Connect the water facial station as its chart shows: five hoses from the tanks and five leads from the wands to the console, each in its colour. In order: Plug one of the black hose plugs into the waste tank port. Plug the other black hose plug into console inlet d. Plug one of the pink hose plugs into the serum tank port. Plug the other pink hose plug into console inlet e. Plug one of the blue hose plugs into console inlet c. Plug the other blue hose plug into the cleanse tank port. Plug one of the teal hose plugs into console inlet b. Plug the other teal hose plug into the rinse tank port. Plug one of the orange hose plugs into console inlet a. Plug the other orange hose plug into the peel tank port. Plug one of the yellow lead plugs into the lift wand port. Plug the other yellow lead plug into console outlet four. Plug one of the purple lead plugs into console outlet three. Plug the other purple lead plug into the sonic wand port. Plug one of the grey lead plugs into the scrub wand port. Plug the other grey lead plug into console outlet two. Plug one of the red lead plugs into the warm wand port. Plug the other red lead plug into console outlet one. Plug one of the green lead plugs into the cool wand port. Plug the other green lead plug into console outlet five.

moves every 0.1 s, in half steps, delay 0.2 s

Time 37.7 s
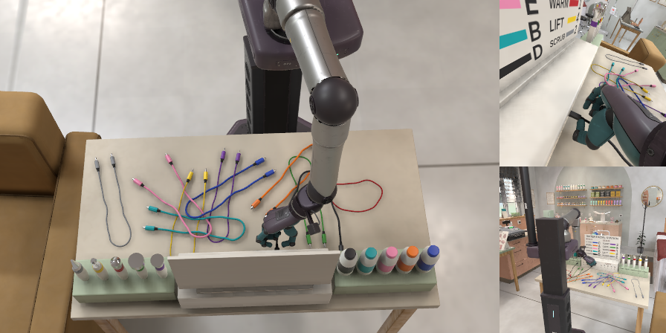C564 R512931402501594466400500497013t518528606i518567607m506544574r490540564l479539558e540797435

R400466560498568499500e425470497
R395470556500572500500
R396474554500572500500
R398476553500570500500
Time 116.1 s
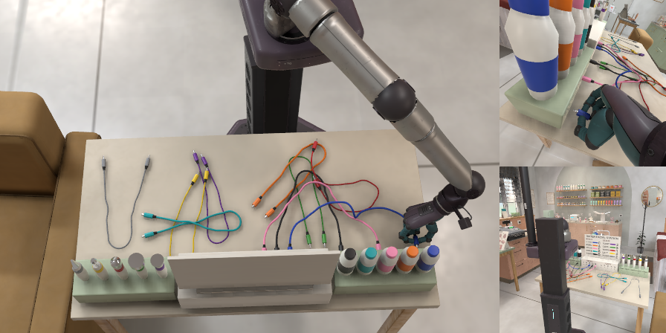C564 R608938405501593465400500499001t519535605i519556608m507545562r490543556l478542551e578830455

R499496491
R498498493
R498498493
R498496493
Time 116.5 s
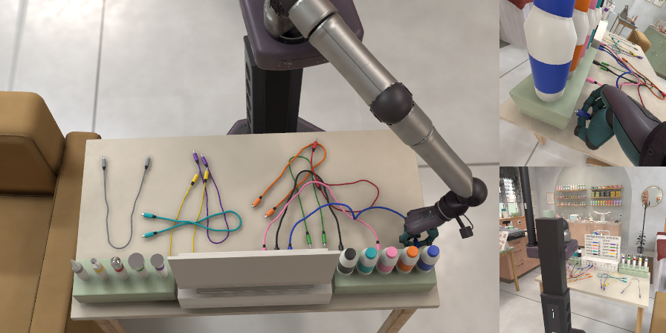C564 R608938403501596471400501499001t519535605i519556608m507545562r490543556l478542551e577833455

hold
hold
hold
hold
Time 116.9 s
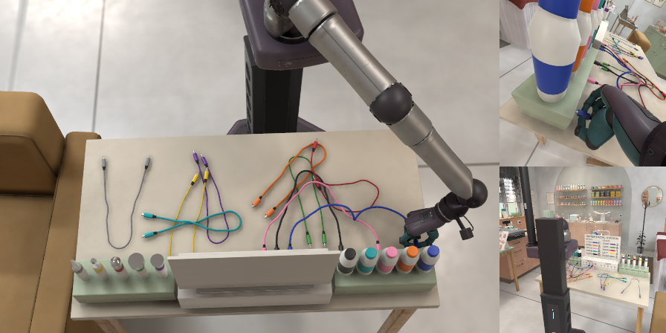C564 R608938402501596471400501499001t518535605i519556608m507545562r490543556l478542551e577834455

R498496493
R499496491
R498496487
R499496485
R500494483
R502494482
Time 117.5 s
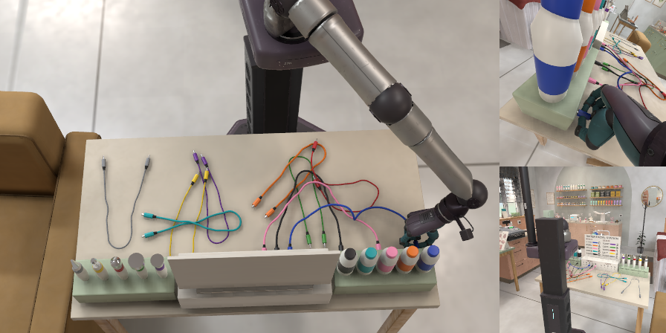C564 R608938402501596471400501499001t518535605i518557608m507545562r490543556l478542551e577835455

R502494482
R502494482
Rt503517492i505479484
hold
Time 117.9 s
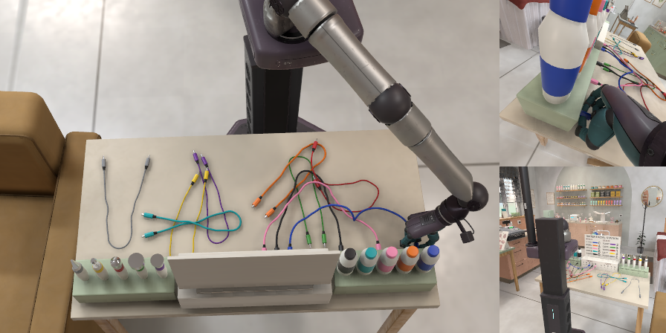C564 R608938400501596471400500499001t517535605i518557608m507545562r490543556l478542551e577837456

R499494491t504518489i505480486
R499494497
R499496504
R498496506
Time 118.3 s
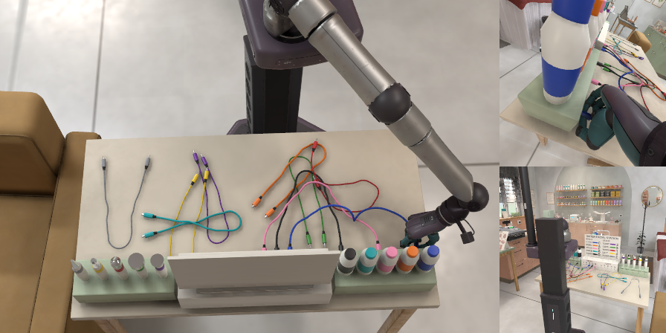C564 R609938400501596471400501499001t516535605i518557608m507545562r490543556l478542551e578837457

R498496506
hold
hold
R497496503
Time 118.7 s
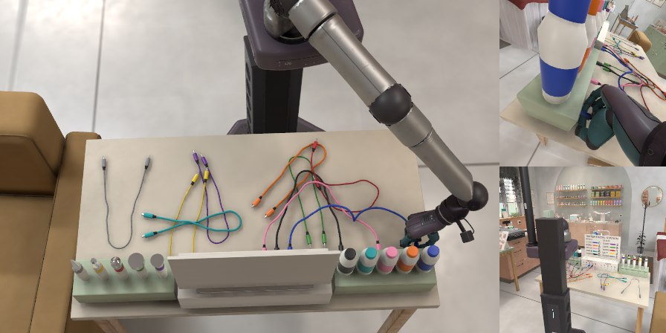C564 R609938400501595470400501499001t518535605i518557608m507545562r490543556l478542551e577835456

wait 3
Rt500510495i502489494
Rt499500500i500499500
Rt500498500i500502500
Rt501495501i500503499
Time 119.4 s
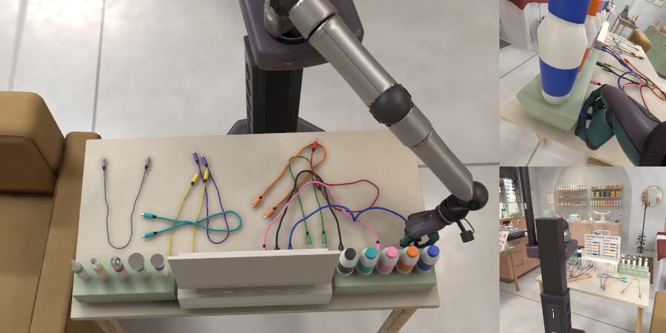C564 R609938400501596470400501499002t518535606i518557609m507545562r490543556l478542551e577835455

Rt500492500i499508499m500499503r500499502l500499501
Rt499492500i499509498m500499506r501497503l501497503
Rt499498500i499505500r500498506l501498505
Ri500501500m500500506r500499504
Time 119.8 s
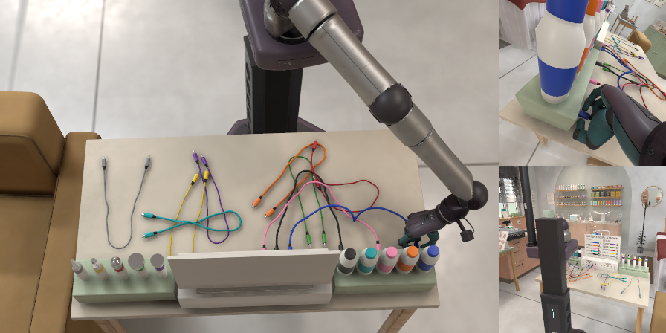C564 R609938401501596471400501499012t518528606i518564608m507544564r490542557l478541551e577835455

R497488503m500500506r500500503l500500502
R497472508r500500502l500500502
R495454520r500500502
R492442542m500500501r500500502l501500502e499414478
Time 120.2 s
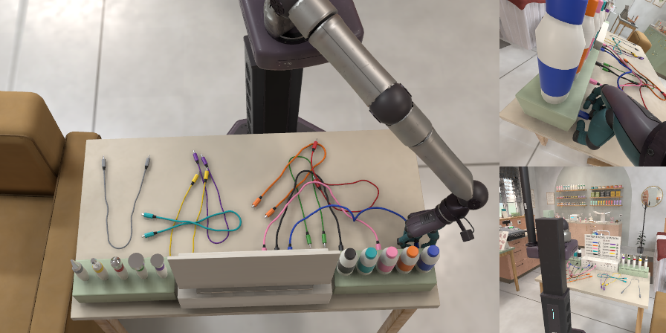C564 R608937401501596470400501499013t517527606i517567608m507544572r490540562l478539556e577834455

R464440553500510500500r500500502
R420446552498522499500r500500502l500500502
R376456543498534499500
R350466534498540499500r500500501l500500501
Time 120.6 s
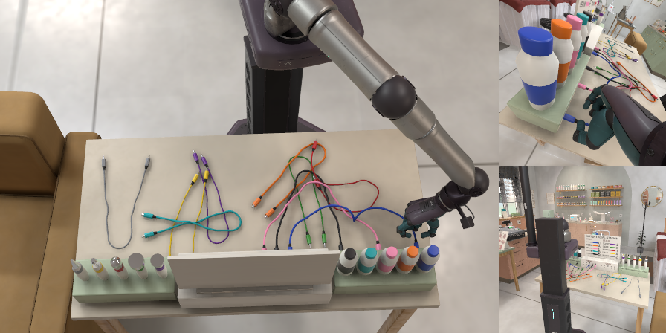C564 R606928407501595470400501501013t517527606i517567608m507544574r490540565l479539558e576821451

R341472529499544497500
R340474526499546497500
R340476526498546499500e408442465
R341478524498546499500e408448472
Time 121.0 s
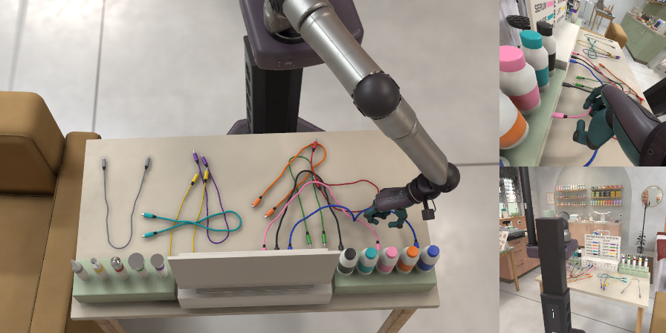C564 R581922413495595469403503524013t517527606i517567608m507544574r490540566l478539559e563805442

R341480524498546499500e406452477
R341480524498546499500
R341484524498546499500
R341488522498544499500
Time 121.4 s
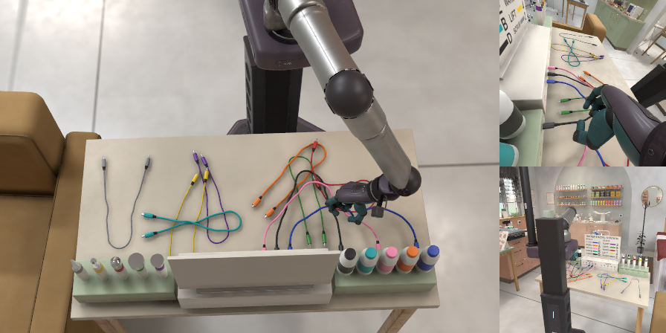C564 R554919416487594470413504549013t517527606i517567608m507544574r490540566l478539559e547795437

R340494522498544499500
R340500520497544501500
R338506519497546501500
R341510518497546501500
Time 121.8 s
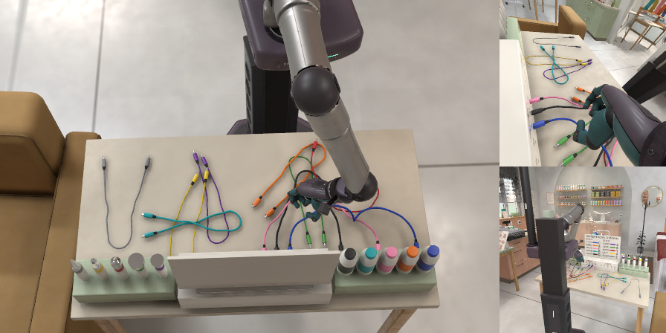C564 R526917420480594473429505570013t517527606i517567608m507544574r490540566l478539559e529789435

R340514520497546501500
R340518520497544501500
R343522519497544501500
R345526519497544501500
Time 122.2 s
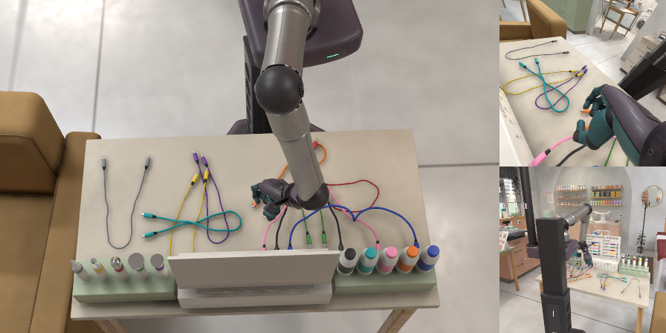C564 R498919423473594478450506587013t517527606i517567608m507544574r490540566l478539559e511788435

R345530519497544501500
R345532519497542501500e406540526
R345532517497542501500
R346532515497542501500
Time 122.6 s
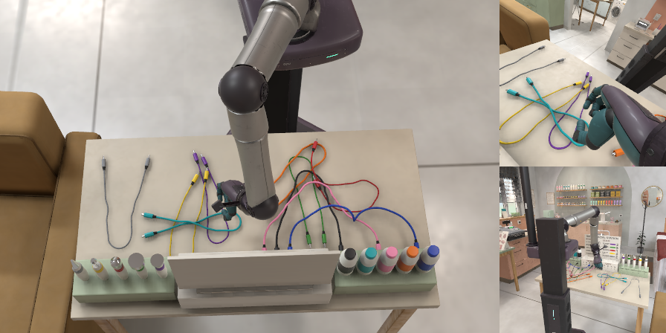C564 R471924426467593485475507597013t517527606i517567608m507544574r490540566l478539559e492793438

R350532515497542503500
R357532515497540503500
R379526512497534503500
R409520510497526501500
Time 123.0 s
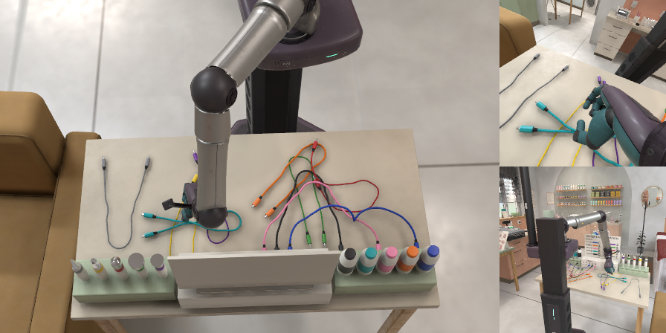C564 R445930428463593492500508600013t517527606i517567608m507544574r490540566l478539559e476802444

R445510506497516501500
R475504504
R492500504
hold
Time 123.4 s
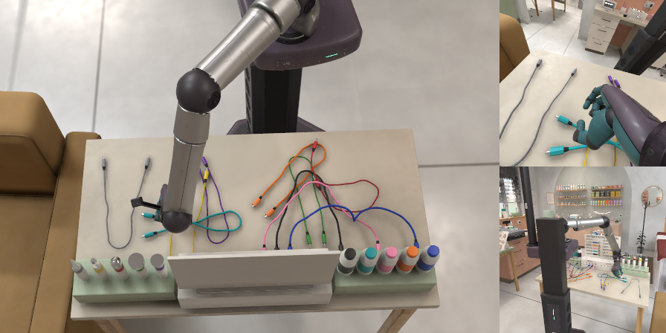C564 R430933430462592497515509598013t517527606i517567608m507544574r490540566l478539559e467812449

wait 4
R504498501
hold
hold
hold
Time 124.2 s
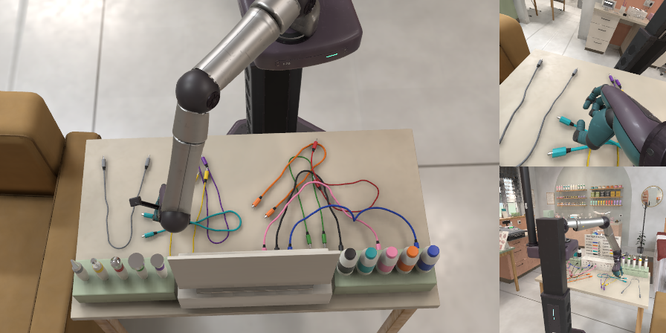C564 R429933430461592497515510598013t517527606i517567608m507544574r490540566l478539559e467812450

R486512497500504500500
R469528491500506500500
R461548490502506501500
R463556491500506500500
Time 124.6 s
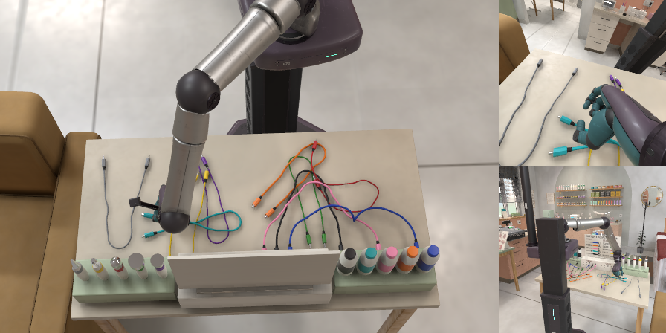C564 R428934429461592497516510598013t517527606i517567608m507544574r490540566l478539559e467813450

R476552496500504500500
R487538500
R497522501
hold
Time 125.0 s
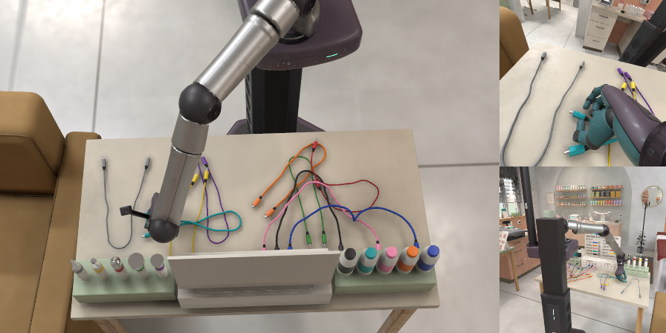C564 R422942428462592499519509598013t517527606i517567608m507544574r490540566l478539559e467828451

hold
hold
Rt500505500i500495500
hold
Ri500495500
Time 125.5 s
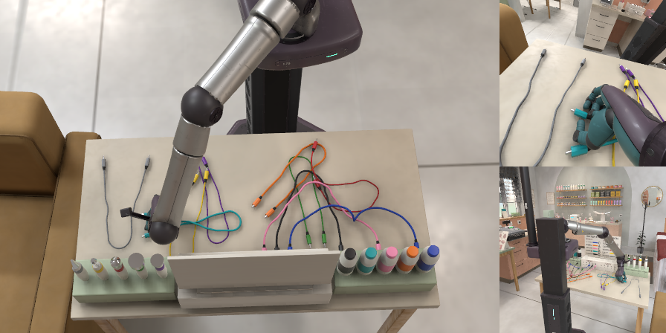C564 R422945428462592499519509598013t517527606i517567608m507544574r490540566l478539559e468832452

Ri501495500
Rt500501500i500495500
Rt500502500i500495500
Rt500499500i500499500
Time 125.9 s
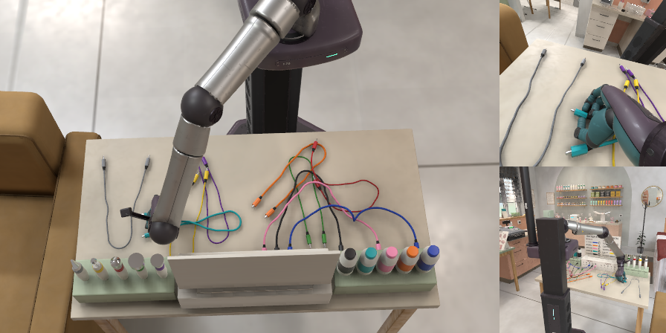C564 R422945428461592499519509598005t517532607i518560608m507544574r490540566l478539559e468832452

R501500503t501507496i501493496m500500499r500500499l500500499
R501502503t502515491i503486490m500500497r500500497l501500497
R501502503t503520488i504482487
R501502503i504483488m500500497r500500497l501501497
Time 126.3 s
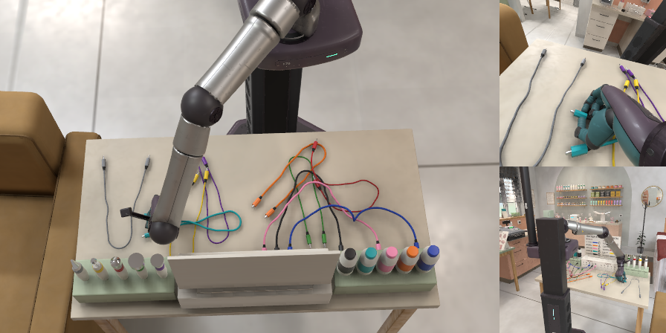C564 R422946428461592499519509598002t517534606i518557607m507544573r490540565l478539559e468832452

R501502503t502520488i504481487m500500497r500500497
Rm500500497r500500497l500500498
Rm500500497r500500497l500500498
hold
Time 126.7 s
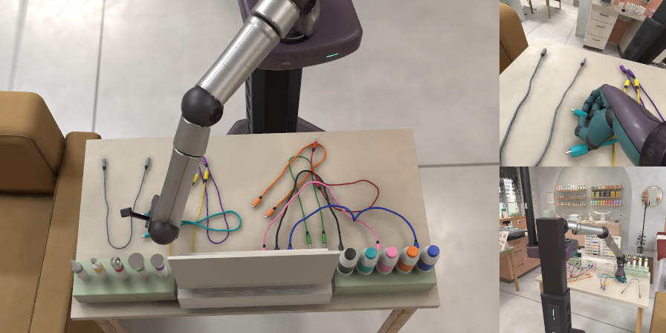C564 R422946428461592499519509598001t518535605i518557607m507544569r490540561l479540555e468832452

Rt502519489m500500497r500501497l500501498
hold
Rm500500497l500501498
hold
Rm500501498r500501499l500501499
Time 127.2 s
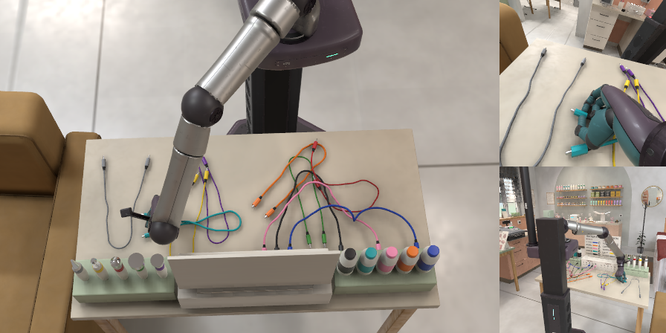C564 R422946428461592499519509598000t518535605i518557607m507544565r490541558l479540552e468832452

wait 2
R503486503r499502499
R508466503
R523436500500496500500
R544416496502490501500
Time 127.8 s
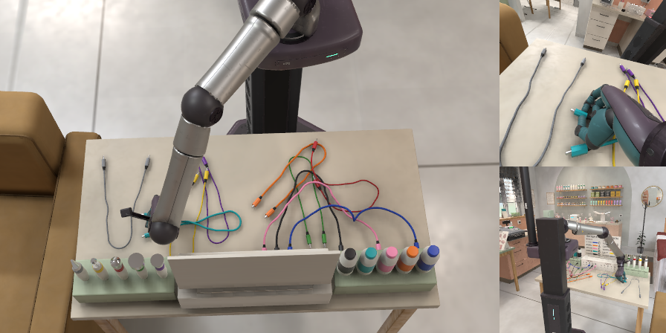C564 R422945428462592499519509598001t518535606i518557608m507545562r490542556l478542551e468832452

R574404494504472499500
R599402497509454499500
R617402499511442500500
R623404501513438500500
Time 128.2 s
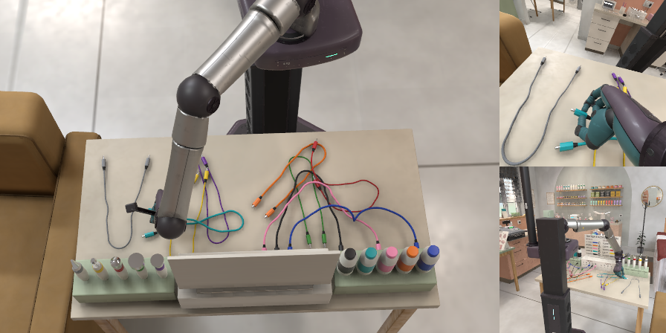C564 R428933427461592497513509599001t518535606i518557608m507545562r490543556l478542551e467815449

R623410501512436502500e595384472
R623418499514434503500e602400477
R627432494511434504500
R629450490511434506500
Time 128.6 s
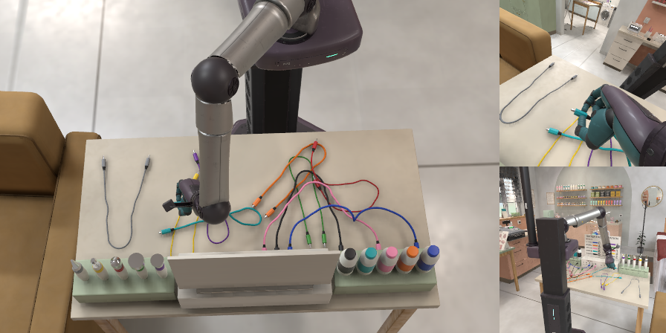C564 R448917426464593489477502597001t518535606i518557608m507545562r490543556l478542551e480792444

R631472485511434506500
R634490482510436508500
R635512478509436510500
R638530475507436509500
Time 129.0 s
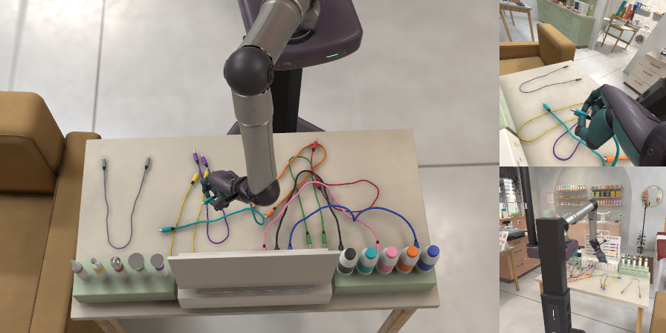C564 R470907424467592481441495580001t518535606i518557608m507545562r490543556l478542551e498780441

R636548470507436509500i505480486
R635562465506438508500
R632570464503438510500
R627576464503440510500
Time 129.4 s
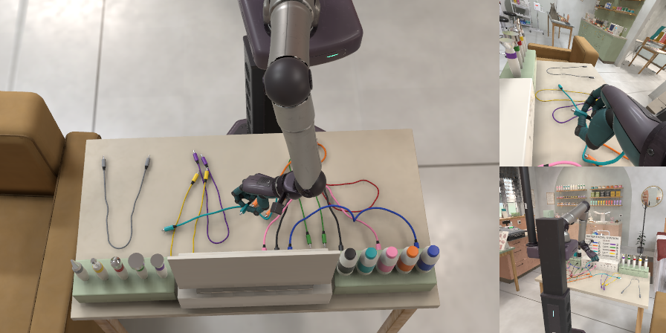C564 R494911419471592474415488552001t518535606i518557608m507545562r490543556l478542551e518784436

R620576466501444509500
R609572467501448509500
R585566464500460506500
R559560466499472504500
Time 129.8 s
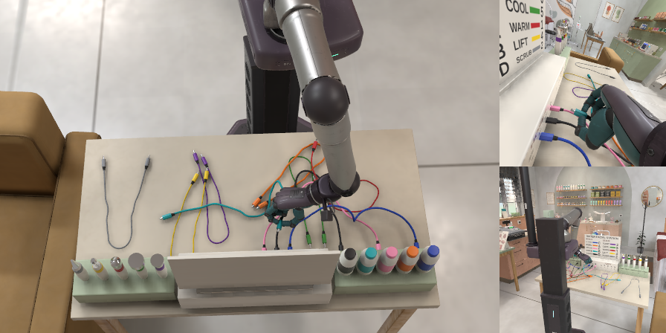C564 R517924412476591467404481519001t518535606i518557608m507545562r490543556l478542551e537799434

R531552466
R513542471
R502526482500498500500
hold
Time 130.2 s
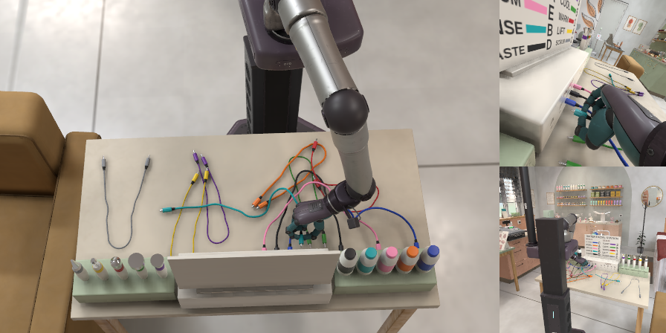C564 R529935406479590463403478500001t518535606i518557608m507545562r490543556l478542551e547811435

R498502499
Rt503521487i505479486
hold
hold
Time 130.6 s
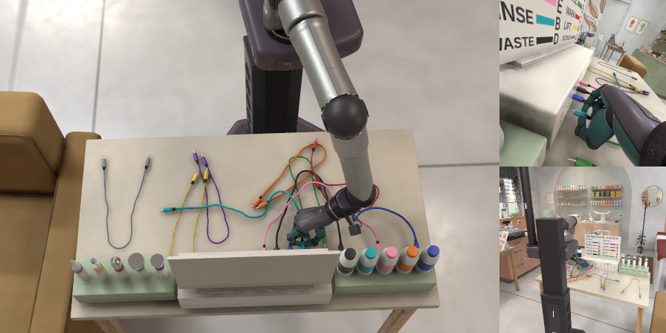C564 R530938403479590463403477499001t518535606i518557608m507545562r490543556l478542551e547815435

hold
hold
R496500501
hold
